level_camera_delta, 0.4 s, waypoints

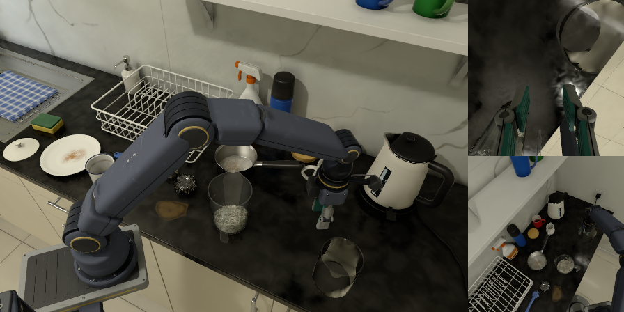R 207 667 458, 0 100 2, 4 2 -100, 38. Camera 1700, 0 72 70, 100 -1 0

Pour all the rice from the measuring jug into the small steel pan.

R402500541504455501500
